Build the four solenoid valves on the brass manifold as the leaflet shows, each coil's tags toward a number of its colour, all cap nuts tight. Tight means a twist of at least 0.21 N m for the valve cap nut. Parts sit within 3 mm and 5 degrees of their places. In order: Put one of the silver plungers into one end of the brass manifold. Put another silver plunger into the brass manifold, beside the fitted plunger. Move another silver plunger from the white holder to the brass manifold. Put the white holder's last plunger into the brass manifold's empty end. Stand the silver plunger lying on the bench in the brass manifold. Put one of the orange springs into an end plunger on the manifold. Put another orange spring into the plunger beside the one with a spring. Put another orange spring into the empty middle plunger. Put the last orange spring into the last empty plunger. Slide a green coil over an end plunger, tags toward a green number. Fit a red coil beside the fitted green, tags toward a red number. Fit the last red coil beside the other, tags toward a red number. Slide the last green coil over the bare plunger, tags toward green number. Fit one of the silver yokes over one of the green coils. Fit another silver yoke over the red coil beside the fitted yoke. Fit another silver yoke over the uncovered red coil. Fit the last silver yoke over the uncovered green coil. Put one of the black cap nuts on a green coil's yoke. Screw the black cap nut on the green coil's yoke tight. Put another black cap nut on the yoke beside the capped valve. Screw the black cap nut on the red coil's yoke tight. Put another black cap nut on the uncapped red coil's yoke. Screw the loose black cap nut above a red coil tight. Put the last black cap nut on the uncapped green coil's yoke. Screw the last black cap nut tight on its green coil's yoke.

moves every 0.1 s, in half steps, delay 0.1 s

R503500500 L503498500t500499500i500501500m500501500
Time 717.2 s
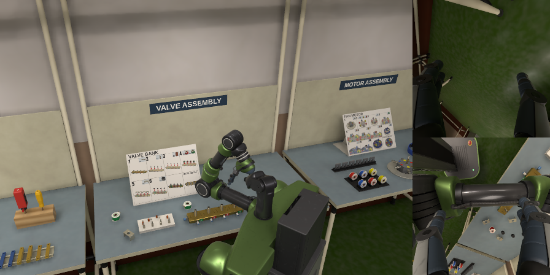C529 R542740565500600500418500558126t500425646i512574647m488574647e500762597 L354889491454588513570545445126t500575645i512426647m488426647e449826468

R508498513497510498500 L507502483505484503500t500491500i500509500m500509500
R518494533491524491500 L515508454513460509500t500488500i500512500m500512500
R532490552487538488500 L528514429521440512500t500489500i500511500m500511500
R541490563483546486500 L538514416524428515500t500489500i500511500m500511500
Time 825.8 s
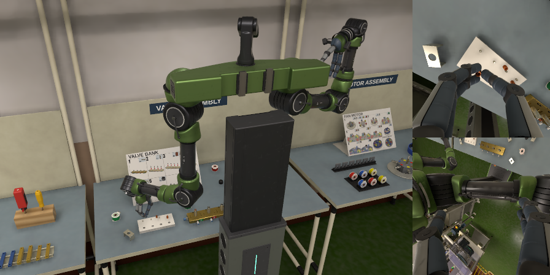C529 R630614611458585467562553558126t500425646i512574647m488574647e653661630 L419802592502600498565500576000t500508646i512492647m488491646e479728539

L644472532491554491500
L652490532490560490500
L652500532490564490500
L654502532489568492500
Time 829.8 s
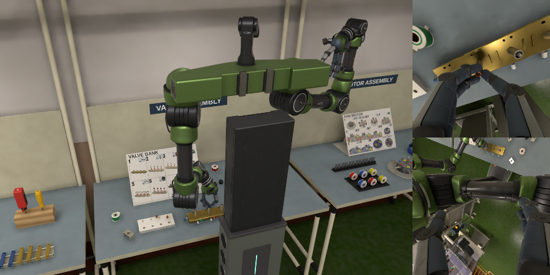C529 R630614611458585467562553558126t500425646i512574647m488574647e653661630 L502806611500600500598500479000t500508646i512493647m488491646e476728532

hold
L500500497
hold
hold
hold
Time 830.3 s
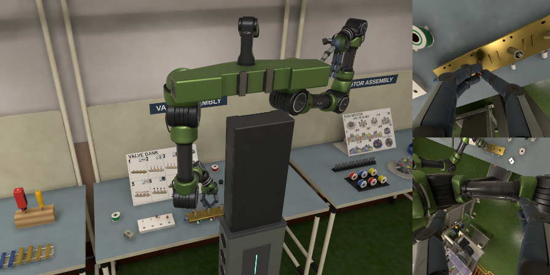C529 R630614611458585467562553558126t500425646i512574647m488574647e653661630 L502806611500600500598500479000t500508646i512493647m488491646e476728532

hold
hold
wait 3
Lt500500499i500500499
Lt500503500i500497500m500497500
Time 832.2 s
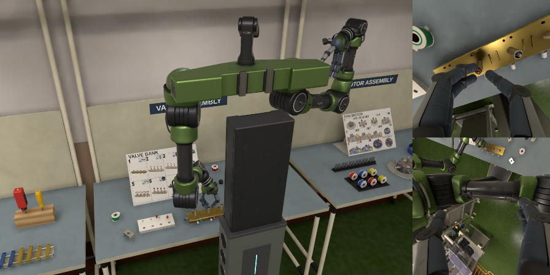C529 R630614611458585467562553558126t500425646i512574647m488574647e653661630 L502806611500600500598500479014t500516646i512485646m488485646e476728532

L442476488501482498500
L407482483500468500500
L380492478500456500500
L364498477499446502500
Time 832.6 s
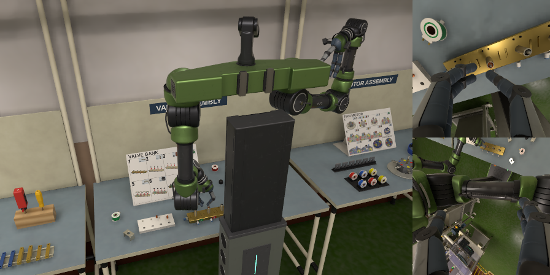C529 R630614611458585467562553558126t500425646i512574647m488574647e653661630 L493802610501600501599499489015t500517646i512484646m488484646e477728527

L357498477499442502500
L355498475499440502500
L357502474499440502500
L365516475499444502500
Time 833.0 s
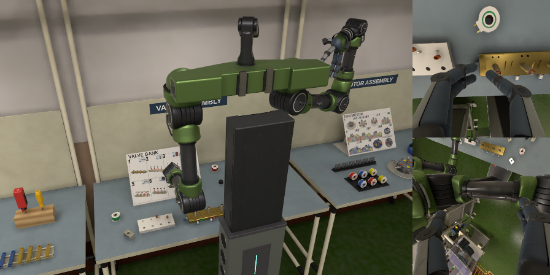C529 R630614611458585467562553558126t500425646i512574647m488574647e653661630 L469801606501600500597499522016t500517646i512484646m488484646e483727525

L379532480500450503500
L413548484500464503500
L447556489500478503500
L475544494
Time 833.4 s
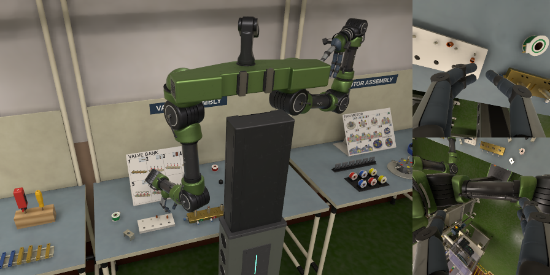C529 R630614611458585467562553558126t500425646i512574647m488574647e653661630 L448806603502600501586498551016t500517646i512484646m488484646e485727530

L490526497
L497510498499500502500
hold
hold
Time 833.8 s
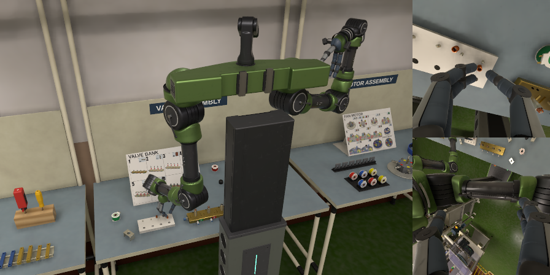C529 R630614611458585467562553558126t500425646i512574647m488574647e653661630 L445812602501600500584499554016t500517646i512484646m488484646e484728532

hold
L498514499
L498528499
L498528499
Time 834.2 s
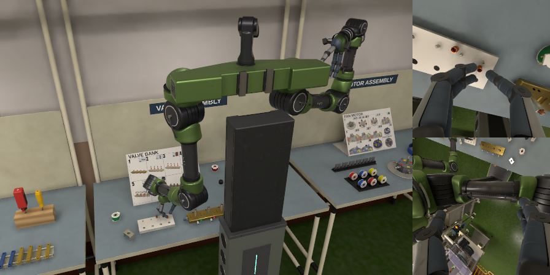C529 R630614611458585467562553558126t500425646i512574647m488574647e653661630 L445813602500600500584500554016t500517646i512484646m488484646e484728532

L498518499
hold
hold
hold
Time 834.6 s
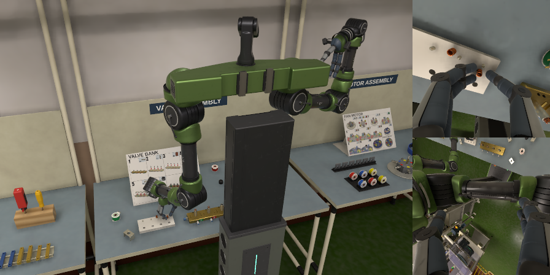C529 R630614611458585467562553558126t500425646i512574647m488574647e653661630 L445816603500600500584500554016t500517646i512484646m488484646e483728533

L500500497t500495500i500503500m500504500
Li500504500
Lt500495500i500504500m500504500
Lt500495500i500504500m500505500
Lt500495500i500504500m500505500
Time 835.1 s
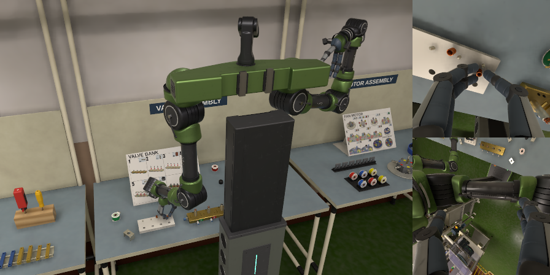C529 R630614611458585467562553558126t500425646i512574647m488574647e653661630 L445817603500600500584500554007t500512646i512488646m488488646e483728533

Lt500495500i500504500m500505500
Lt500498500i500504500m500505500
Lt500500499i500505500m500499500
Lt500500499i500505500m500499499
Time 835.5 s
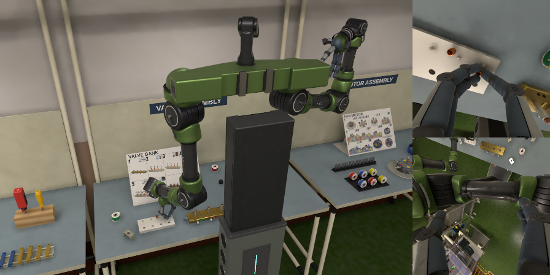C529 R630614611458585467562553558126t500425646i512574647m488574647e653661630 L445816603500600500584500554000t500508646i512491647m488492647e483728533

Lt500497499i500500499m500502499
Lt500496499
hold
L500498497
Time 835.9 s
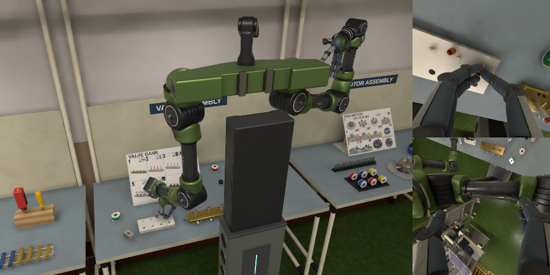C529 R630614611458585467562553558126t500425646i512574647m488574647e653661630 L445817603500600500584500554000t500507645i512492646m488491647e483728533

L498488499
L501472498
L508444499498504499500
L524424500497510498500
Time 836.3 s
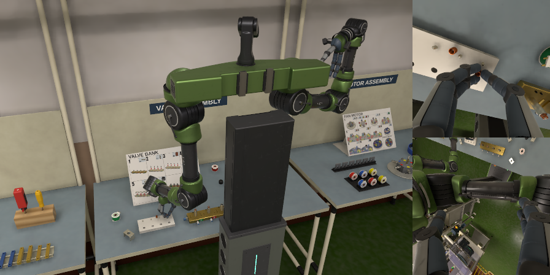C529 R630614611458585467562553558126t500425646i512574647m488574647e653661630 L445814603500600500584500554000t500507645i512491646m488491647e483728533

L559418507493526495500
L597430513491540496500
L629452519489554495500
L646476523486560495500
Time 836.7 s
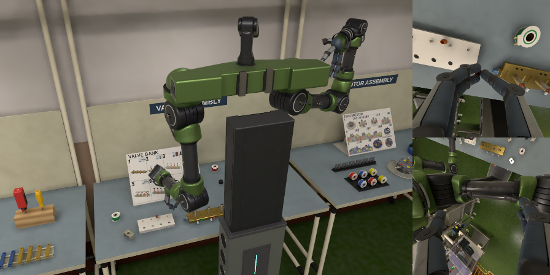C529 R630614611458585467562553558126t500425646i512574647m488574647e653661630 L457800604501600496592500539000t500507645i512491646m488491647e485727529

L653490526485562494500
L654496529485562497500
L656498530485560497500
L657500528487558498500
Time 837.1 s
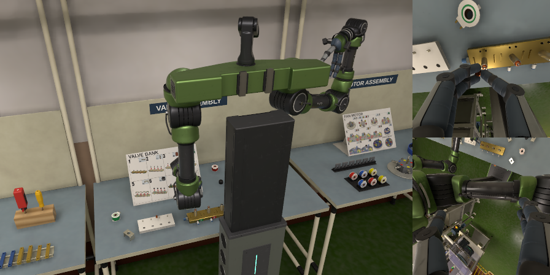C529 R630614611458585467562553558126t500425646i512574647m488574647e653661630 L484798609499599486600501502000t500507645i512491646m488491647e479728531

L654500529487554498500
L648500527488548499500
L621506523490536500500
L589514517493524500500
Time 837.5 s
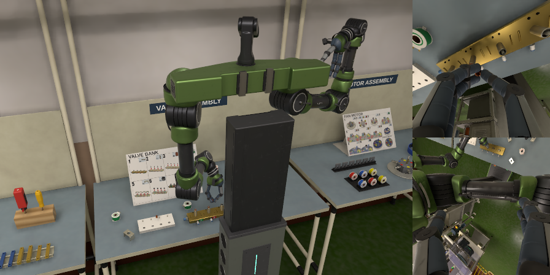C529 R630614611458585467562553558126t500425646i512574647m488574647e653661630 L510798614493598479596501471000t500507645i512491646m488492647e478728546

L547516509497514498500
L520512502
L503508500
L500504497
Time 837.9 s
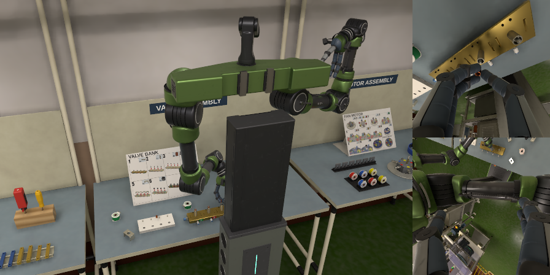C529 R630614611458585467562553558126t500425646i512574647m488574647e653661630 L519801616491597478593500462000t500507645i512491646m488492647e482727555

hold
hold
hold
L502508504507500497500
